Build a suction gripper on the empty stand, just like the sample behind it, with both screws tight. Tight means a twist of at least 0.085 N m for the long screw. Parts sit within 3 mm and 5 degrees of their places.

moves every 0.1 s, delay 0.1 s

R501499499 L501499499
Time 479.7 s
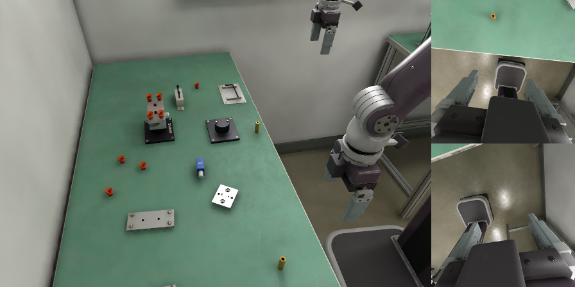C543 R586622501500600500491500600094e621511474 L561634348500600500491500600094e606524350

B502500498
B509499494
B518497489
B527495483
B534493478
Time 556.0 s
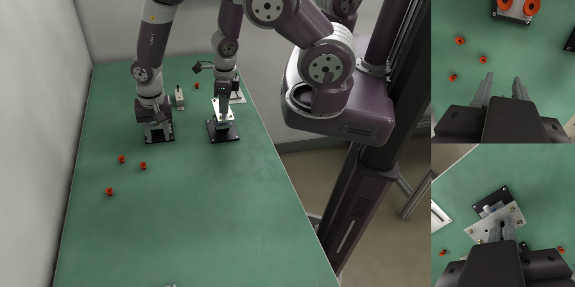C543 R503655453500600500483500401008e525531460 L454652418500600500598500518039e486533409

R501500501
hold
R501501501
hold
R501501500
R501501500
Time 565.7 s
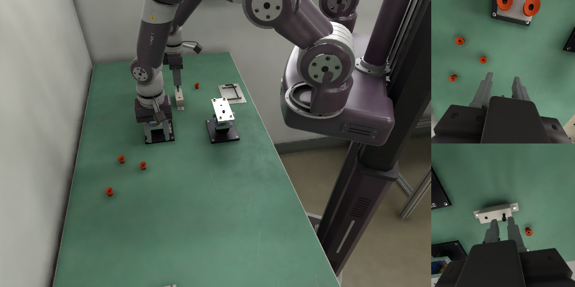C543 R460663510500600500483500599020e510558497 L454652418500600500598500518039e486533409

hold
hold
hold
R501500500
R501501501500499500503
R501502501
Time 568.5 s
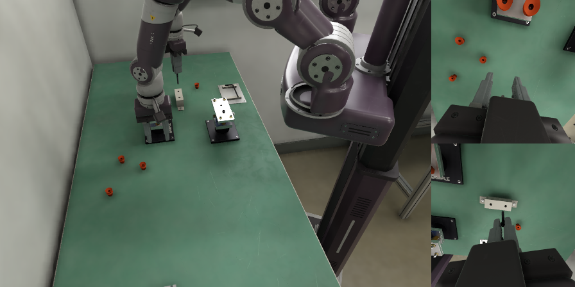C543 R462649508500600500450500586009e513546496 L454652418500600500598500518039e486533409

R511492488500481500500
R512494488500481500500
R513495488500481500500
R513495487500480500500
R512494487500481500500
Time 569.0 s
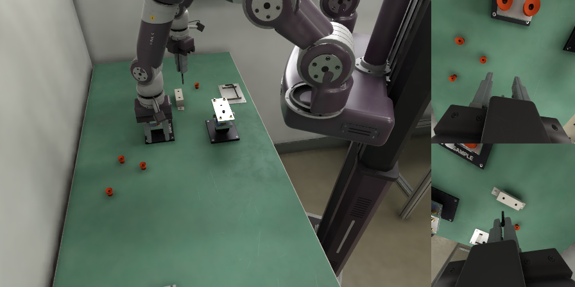C543 R467645501500600500423500563009e516539492 L454652418500600500598500518039e486533409

R512494488500481499500
R512494488500481499500
R511494488499481500500
R511494488499481500500
R511494487500481500500
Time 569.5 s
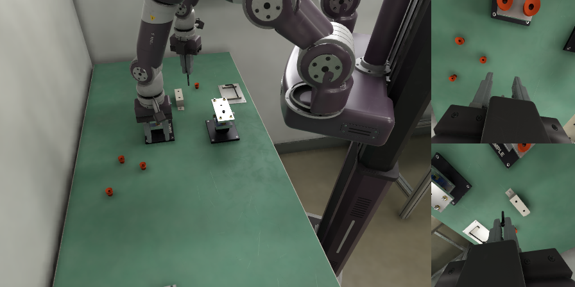C543 R473642495500600500405500532009e519534488 L454652418500600500598500518039e486533409

R511495487500481500500
R511494487500481500500
R512494487500481500500
R512494487500481499500
R513495487500481499500
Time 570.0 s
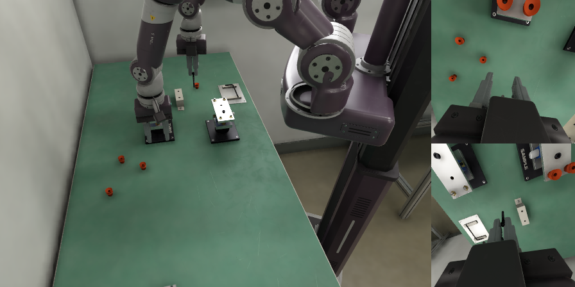C543 R478640487500600500400500497009e522529484 L454652418500600500598500518039e486533409

R513496487500481500500e503491493 Le500501500
R513496487500481500500
R514497487499481500500
R515498487499481500500
R515498488500481500500
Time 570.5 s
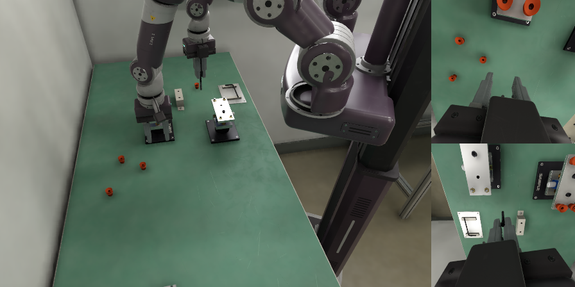C543 R484638480500600500408500462009e525524480 L454652418500600500598500518039e486533409

R515498488500481500500
R515498487500481499500
R515499486500481499500
R515499487500481500500
R515498487499481500500
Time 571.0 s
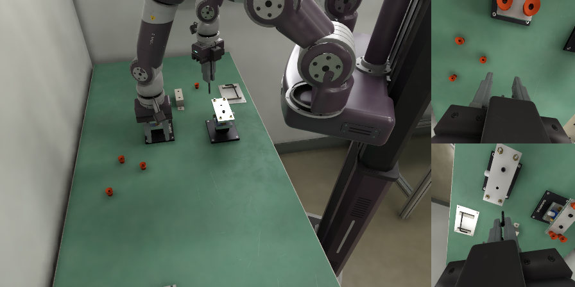C543 R492638473500600501427501432009e528521475 L454652418500600500598500518039e486533409

R514498487499481500500
R514499487500481500500
R513499488500481500500
R512500489500481500500
R511502491500483500500
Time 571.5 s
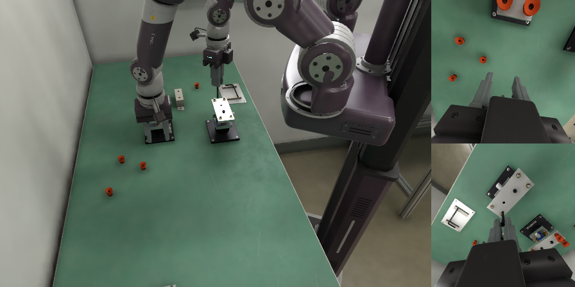C543 R499638466500600500455500410009e531519471 L454652418500600500598500518039e486533409

R509503493500485500500
R506505496499487500500
R503506499499489500500
R501506500500492500500
R501504500500494500500
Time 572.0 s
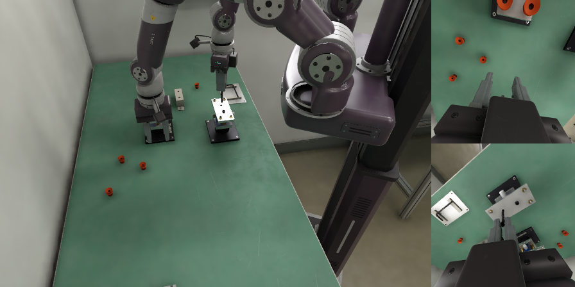C543 R501640464500600500479500402009e531520469 L454652418500600500598500518039e486533409

hold
hold
hold
R501501500
R500502500
R500502500
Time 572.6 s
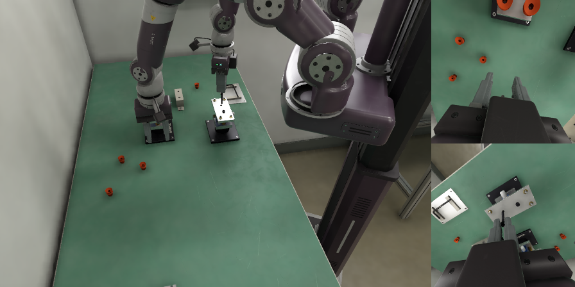C543 R501641464500600500483500401009e530521469 L454652418500600500598500518039e486533409

R500502500
hold
hold
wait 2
R500500501
R500501501
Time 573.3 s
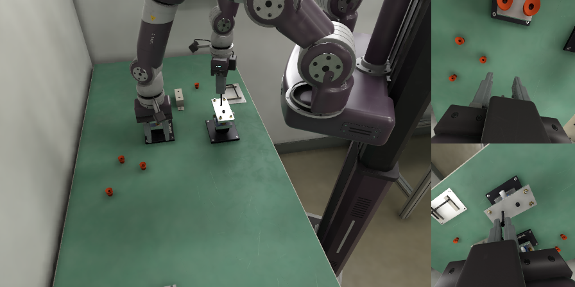C543 R501642464500600500483500401009e530522469 L454652418500600500598500518039e486533409

R501502500
R502502500
hold
R501500500
R501500500
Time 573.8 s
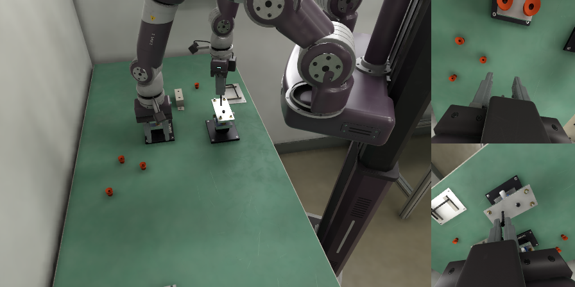C543 R501644464500600500483500401009e529522469 L454652418500600500598500518039e486533409

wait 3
R502500501
R502501500
R501502500
R501502500
R501502500
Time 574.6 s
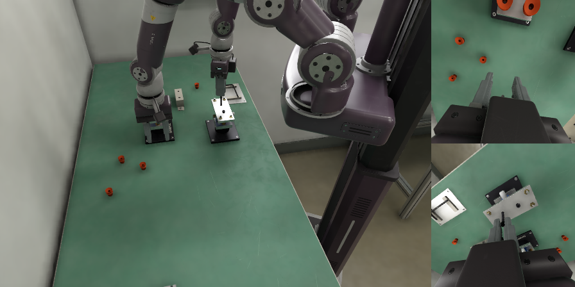C543 R501645464500600500483500401009e528523468 L454652418500600500598500518039e486533409

R501502500
R501502500
hold
R501500501
hold
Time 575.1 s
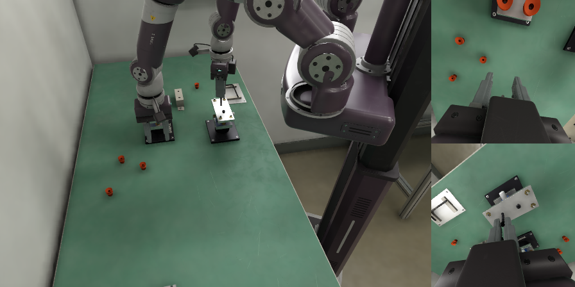C543 R501646463500600500483500401009e528524468 L454652418500600500598500518039e486533409

hold
R502501500
R502503499
R501505499
R501506500
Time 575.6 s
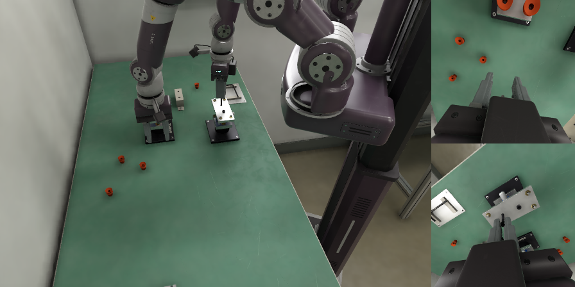C543 R501647463500600500483500401009e527525468 L454652418500600500598500518039e486533409

R501507501
R502509501
R502509500
R502508500
R501507500
